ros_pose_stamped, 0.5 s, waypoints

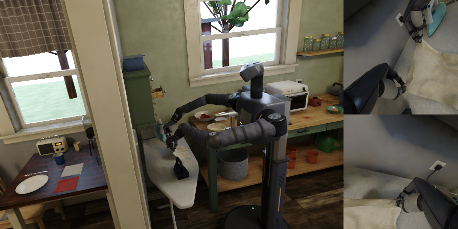R 568 -382 1010, 8 25 -97, 95 -32 0, 0, tips 15 40 125, 16 54 126, 7 45 63, -10 43 56, -22 42 51. L 568 -206 993, 3 -2 -100, -77 64 -3, 0, tips 15 -40 125, 17 -54 125, 6 -44 67, -10 -42 60, -21 -41 54. Camera 763 1162 1794, -14 -92 -36, -98 19 -10
right_pose: {position: {x: 0.5683, y: -0.3820, z: 1.0100}, orientation: {x: -0.807, y: -0.576, z: -0.106, w: 0.077}}
right_gripper: {position: 0.0000}
right_thumb: {thumb_x: 0.0147, thumb_y: 0.0405, thumb_z: 0.1250}
right_index: {index_x: 0.0161, index_y: 0.0542, index_z: 0.1263}
right_middle: {middle_x: 0.0066, middle_y: 0.0451, middle_z: 0.0627}
right_ring: {ring_x: -0.0101, ring_y: 0.0432, ring_z: 0.0558}
right_little: {little_x: -0.0219, little_y: 0.0420, little_z: 0.0510}
left_pose: {position: {x: 0.5677, y: -0.2057, z: 0.9927}, orientation: {x: -0.426, y: 0.905, z: -0.016, w: 0.007}}
left_gripper: {position: 0.0000}
left_thumb: {thumb_x: 0.0147, thumb_y: -0.0395, thumb_z: 0.1245}
left_index: {index_x: 0.0167, index_y: -0.0544, index_z: 0.1253}
left_middle: {middle_x: 0.0062, middle_y: -0.0444, middle_z: 0.0673}
left_ring: {ring_x: -0.0097, ring_y: -0.0418, ring_z: 0.0598}
left_little: {little_x: -0.0211, little_y: -0.0406, little_z: 0.0541}

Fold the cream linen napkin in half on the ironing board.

right_pose: {position: {x: 0.5991, y: -0.3800, z: 0.9839}, orientation: {x: -0.804, y: -0.579, z: -0.106, w: 0.078}}
right_thumb: {thumb_x: 0.0160, thumb_y: 0.0536, thumb_z: 0.1206}
right_index: {index_x: 0.0183, index_y: 0.0389, index_z: 0.1208}
right_middle: {middle_x: 0.0066, middle_y: 0.0443, middle_z: 0.0633}
right_ring: {ring_x: -0.0102, ring_y: 0.0435, ring_z: 0.0556}
right_little: {little_x: -0.0213, little_y: 0.0411, little_z: 0.0515}
left_pose: {position: {x: 0.5993, y: -0.2037, z: 0.9675}, orientation: {x: -0.424, y: 0.905, z: -0.022, w: 0.010}}
left_thumb: {thumb_x: 0.0155, thumb_y: -0.0453, thumb_z: 0.1227}
left_index: {index_x: 0.0174, index_y: -0.0493, index_z: 0.1238}
left_middle: {middle_x: 0.0059, middle_y: -0.0443, middle_z: 0.0666}
left_ring: {ring_x: -0.0106, ring_y: -0.0419, ring_z: 0.0587}
left_little: {little_x: -0.0216, little_y: -0.0407, little_z: 0.0533}
